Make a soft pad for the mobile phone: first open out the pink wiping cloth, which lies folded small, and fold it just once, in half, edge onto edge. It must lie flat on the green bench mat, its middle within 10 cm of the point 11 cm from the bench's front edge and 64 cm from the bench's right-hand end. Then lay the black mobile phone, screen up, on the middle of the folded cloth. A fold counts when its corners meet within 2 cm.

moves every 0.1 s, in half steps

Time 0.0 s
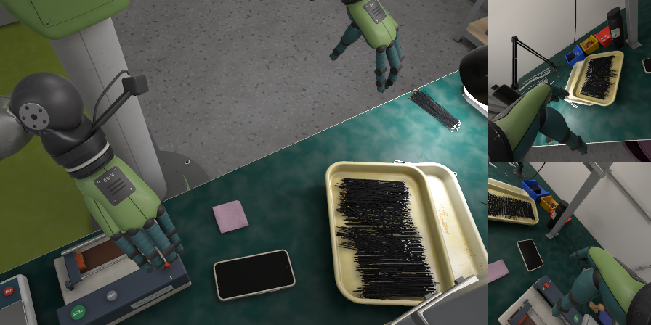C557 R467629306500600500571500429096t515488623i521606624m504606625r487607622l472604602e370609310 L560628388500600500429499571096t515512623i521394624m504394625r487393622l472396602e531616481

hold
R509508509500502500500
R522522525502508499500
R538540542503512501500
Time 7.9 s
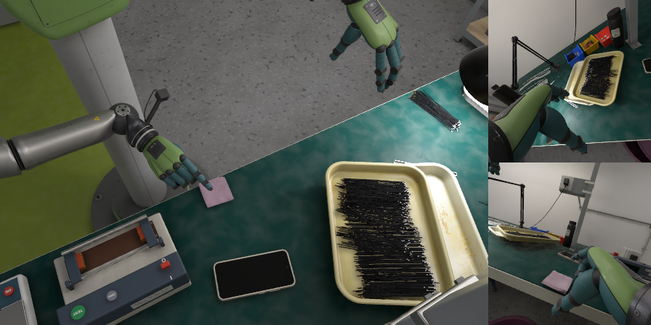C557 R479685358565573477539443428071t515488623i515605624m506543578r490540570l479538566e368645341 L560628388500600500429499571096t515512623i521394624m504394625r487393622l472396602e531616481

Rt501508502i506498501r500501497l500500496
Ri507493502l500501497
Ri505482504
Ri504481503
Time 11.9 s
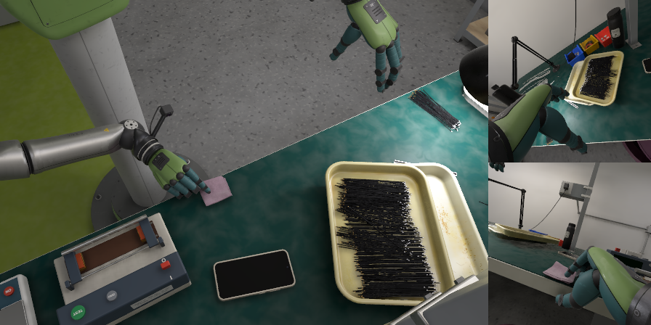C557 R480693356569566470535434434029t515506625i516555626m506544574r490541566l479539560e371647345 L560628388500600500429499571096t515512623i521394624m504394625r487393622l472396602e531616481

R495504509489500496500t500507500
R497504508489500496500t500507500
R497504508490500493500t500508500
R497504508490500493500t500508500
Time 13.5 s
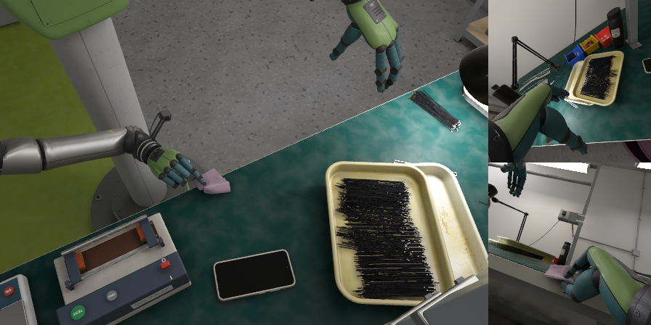C557 R478693361577546455524415454001t516531623i517550625m506544567r490541560l479541554e374651352 L560628388500600500429499571096t515512623i521394624m504394625r487393622l472396602e531616481

R494504507t500503500i502488496m500500499r499501498
Rt500504499i502487495m500501498l500501499
R497502503t500505499m500501497r500501498l500501498
Rt500506499i502487495r500501498
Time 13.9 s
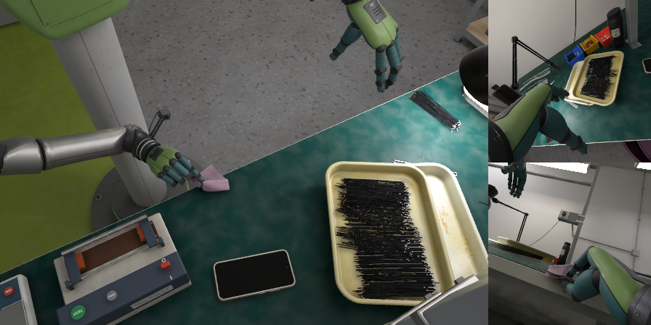C557 R477693361577546456525415454000t515532623i517547624m506545564r490542558l478542552e375651351 L560628388500600500429499571096t515512623i521394624m504394625r487393622l472396602e531616481

Rr500501498
R500504500m500500499l500500499
hold
Rt501507498
hold
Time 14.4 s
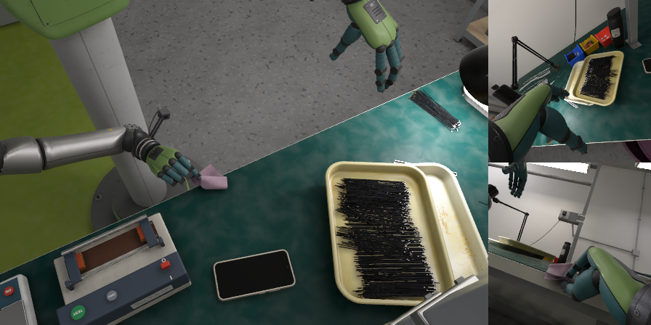C557 R477694362577547456525415453000t515531623i517546624m506545563r490543556l478542551e375651351 L560628388500600500429499571096t515512623i521394624m504394625r487393622l472396602e531616481

R501498497503500501500
R501488497509500505500
R504478494516500511500
R505468491522504516500
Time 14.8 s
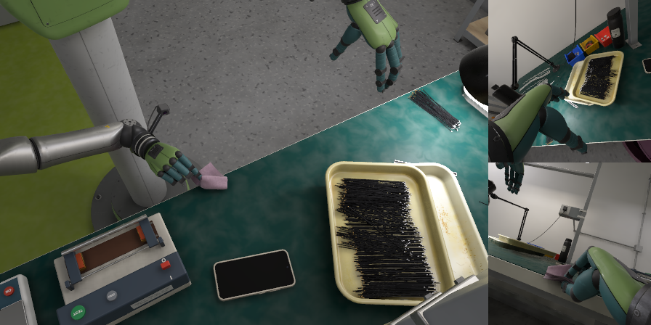C557 R477691361574554459529421447000t515531623i518546624m506545563r490543556l478542551e373650349 L560628388500600500429499571096t515512623i521394624m504394625r487393622l472396602e531616481

R506462489526506519500
R508462488526506524500
R509466485524508524500
R510468487522510525500e510492487
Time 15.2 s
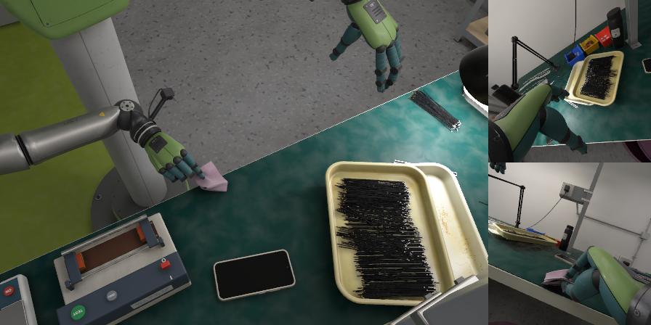C557 R478684359561573468537438431000t515531623i518545624m506545563r490543556l478542551e370648346 L560628388500600500429499571096t515512623i521394624m504394625r487393622l472396602e531616481

R510468487523510527500e518492486
R511466486523508527500
R510466487520504526500
R509464490519498529500
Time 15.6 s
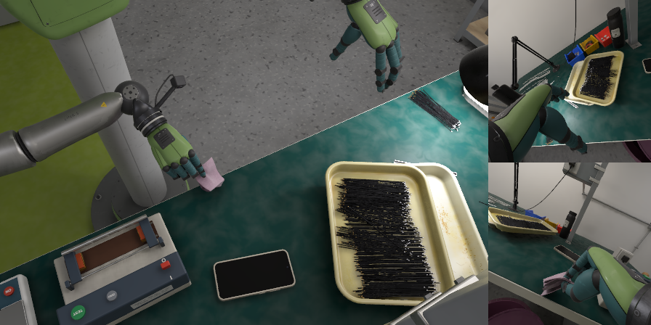C557 R480677356543588478544458421000t515530623i518545624m506545563r490543556l478542551e374646343 L560628388500600500429499571096t515512623i521394624m504394625r487393622l472396602e531616481

R509460490516490530500
R509458490516486530500e532474464
R508460488516486530500e536470462
R509460490516486530500e538472468
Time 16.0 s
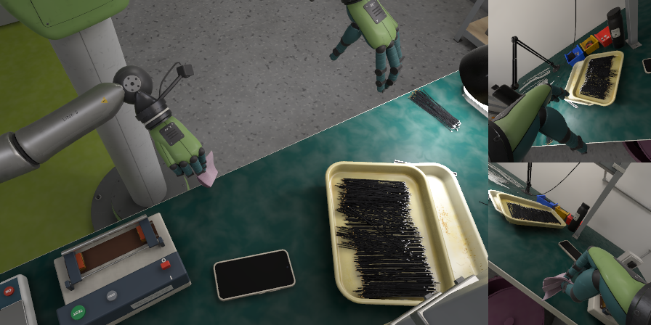C557 R481669354524597492559479422000t515530623i518545624m506545563r490543556l478542551e380641336 L560628388500600501429499571096t515512623i521394624m504394625r487393622l472396602e531616481

R508462492515486528500e539474474
R506468493512488523500e534476478
R505478496507492516500
R503488497
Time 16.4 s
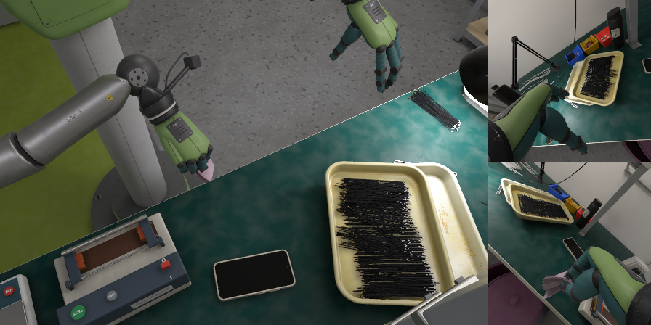C557 R482663353510600501566494426000t515530623i518545624m506545563r490543556l478542551e387636332 L560628388500600501429499571096t515512623i521394624m504394625r487393622l472396602e531616481

hold
hold
hold
hold
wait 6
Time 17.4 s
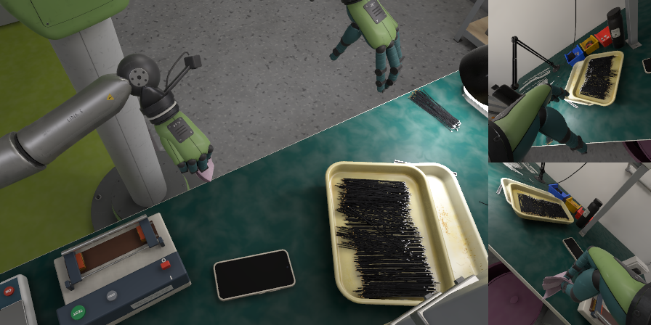C557 R482662353509600501567495426000t515530623i518545624m506545563r490543556l478542551e388636331 L560628388500600500429499571096t515512623i521394624m504394625r487393622l472396602e531616481

R499504503498504495500
R496510506494506485500
R492516508488510479500
R491520510484512474500
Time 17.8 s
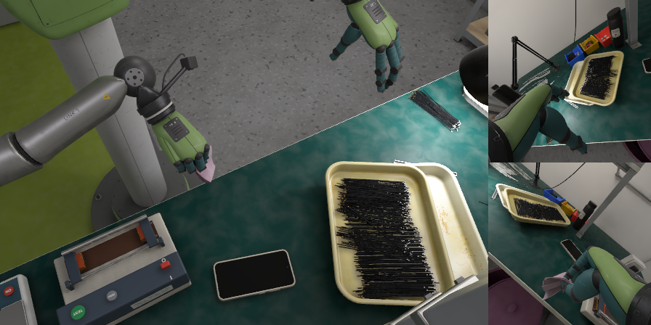C557 R481664354518598495562485423000t515530623i518545624m506545563r490543556l478542551e384639334 L560628388500600500429499571096t515512623i521394624m504394625r487393622l472396602e531616481

R492520512483512471500
R492520512484512470500
R491522510484514470500e472520526
R491522510483514471500e477520528
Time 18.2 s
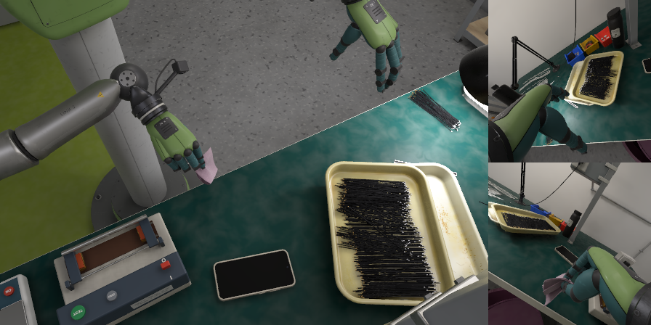C557 R480668356535592483551466421000t515530623i518545624m506545563r490543556l478542551e378644339 L560628388500600500429499571096t515512623i521394624m504394625r487393622l472396602e531616481

R492522512483512471500e482520530
R493524514481512471500
R493526514478510475500
R492530517473508479500
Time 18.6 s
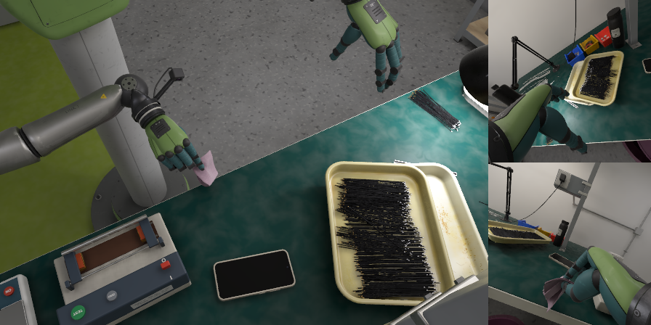C557 R479673358551579467535446424000t515530623i518545624m506545563r490543556l478542551e375648346 L560628388500600500429499571096t515512623i521394624m504394625r487393622l472396602e531616481

R493532518471508480500
R493532518471508478500
R492532517471508480500e518514531
R495532513472508482500
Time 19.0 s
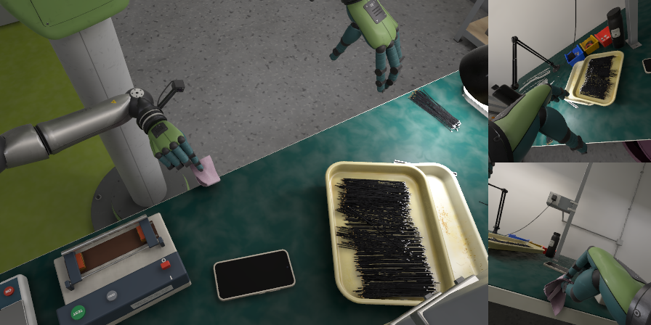C557 R478679361561559447519424438000t515530623i518545624m506545563r490543556l478542551e377652354 L560628388500600500429499571096t515512623i521394624m504394625r487393622l472396602e531616481

R500536509477506488500
R500540504486504493500
R502540499492502497500
R504534494496502500500
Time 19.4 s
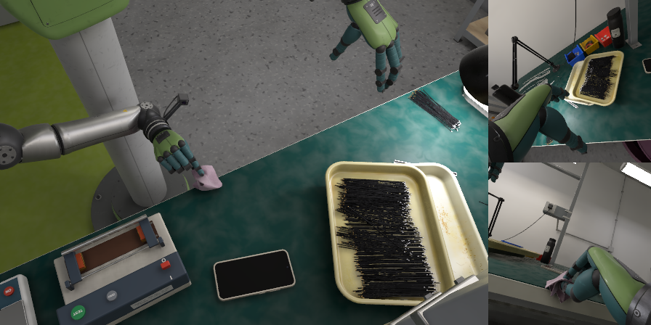C557 R478687362563548438512416447000t515530623i518545624m506545563r490543556l478542551e380654359 L560628388500600501429499571096t515512623i521394624m504394625r487393622l472396602e531616481

R504524494
R502516495
R501508497
hold
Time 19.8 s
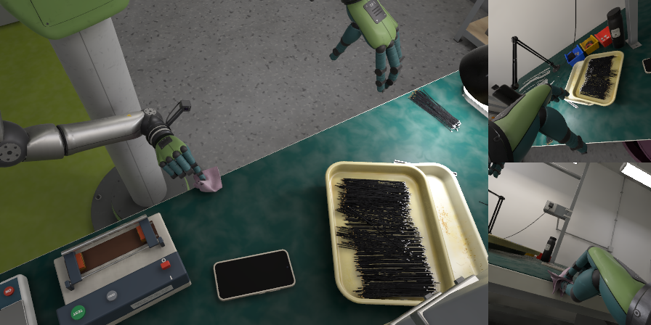C557 R478691361562547437512415448000t515530623i518545624m506545563r490543556l478542551e382655361 L560628388500600500429500571096t515512623i521394624m504394625r487393622l472396602e531616481

hold
R499494498503500501500
R498484501505500502500
R500474500512500503500
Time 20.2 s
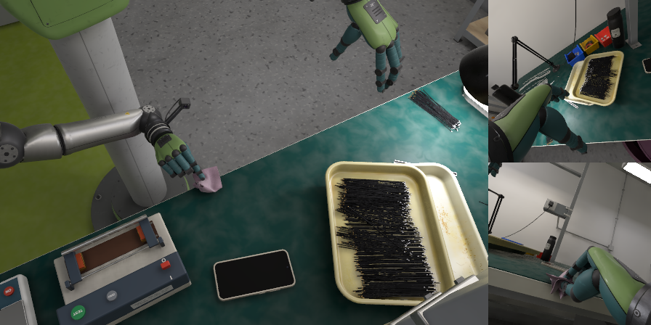C557 R478689361561550439513417445000t515530623i518545624m506545563r490543556l478542551e381654360 L560628388500600500429499571096t515512623i521394624m504394625r487393622l472396602e531616481

R503466497519498505500e486492473
R504462489527498506500
R504458485530496509500
R508460483532496508500
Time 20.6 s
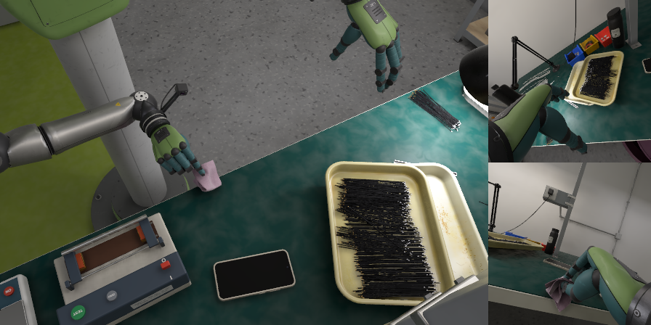C557 R479682360560563450517429432000t515530623i518545624m506545563r490543556l478542551e377652354 L560628388500600500429499571096t515512623i521394624m504394625r487393622l472396602e531616481

R509466481532496508500
R511472475532496508500
R512480473533496510500e495484469
R514486472533496510500e499482468
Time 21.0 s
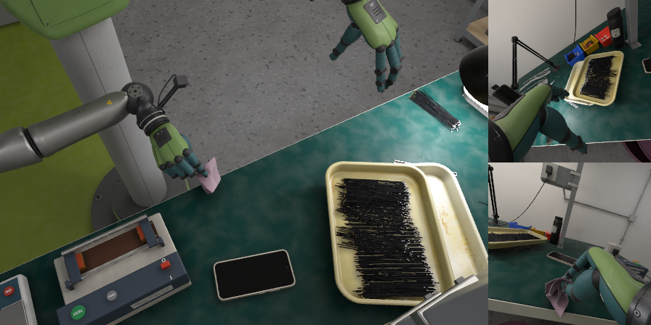C557 R481676355556578471524452416000t515530624i518545624m506545563r490543556l478542551e374650348 L560628388500600500429499571096t515512623i521394624m504394625r487393622l472396602e531616481

R517490469533496510500
R516494467533496510500
R516494467533496510500
R517502464530496509500
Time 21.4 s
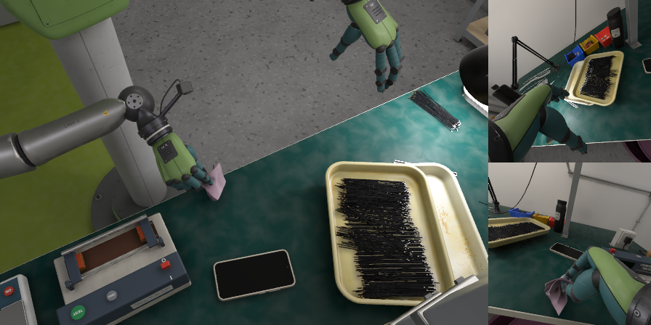C557 R485675349551586493529476407000t515530624i518545623m506545563r490543556l478542551e374646342 L560628388500600500429499571096t515512623i521394624m504394625r487393622l472396602e531616481

R519510463527498508500e509480472
R517514469523498507500
R512512477516500506500
R505508487508500503500
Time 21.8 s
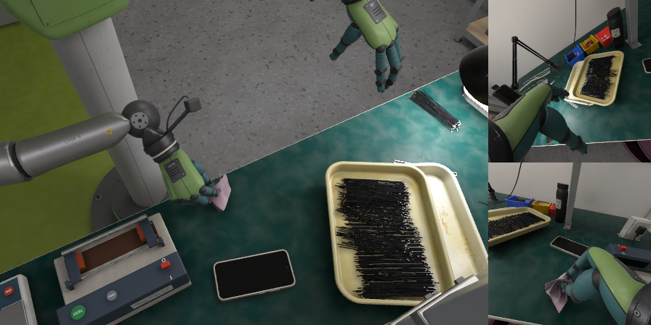C557 R488678343547588506530491405000t515530624i518545623m506545563r490543556l478542551e376643338 L560628388500600500429499571096t515512623i521394624m504394625r487393622l472396602e531616481

hold
hold
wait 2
R500508500
R501518502
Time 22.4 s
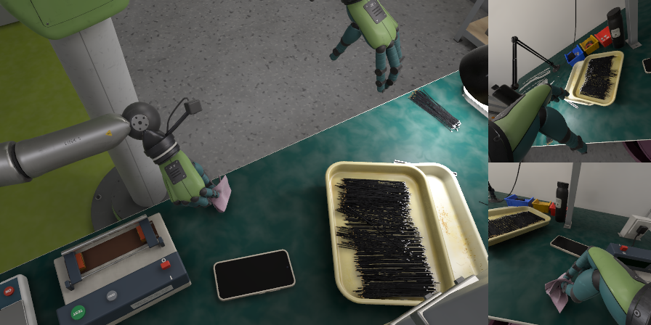C557 R488679343547588507530491405000t515530624i518545623m506545563r490543556l478542551e376643338 L560628388500600500429499571096t515512623i521394624m504394625r487393622l472396602e531616481

R500524504499500498500
R496528506494500496500
R491526515482502495500
R488520523473504492500
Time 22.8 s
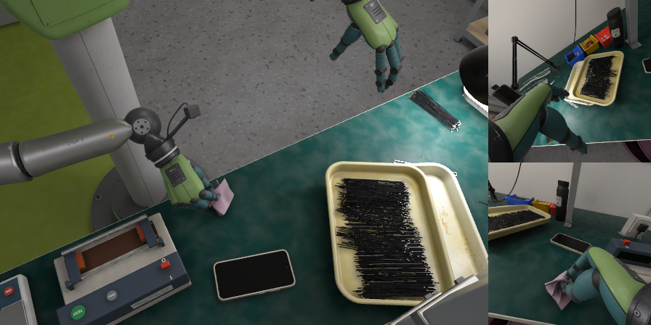C557 R487684344549587501530485406000t515530624i518545623m506545563r490543556l478542551e374645341 L560628388500600500429499571096t515512623i521394624m504394625r487393622l472396602e531616481

R488516527467506489500e497520532
R489512529467504489500
R486512528467502489500
R487510525467502490500
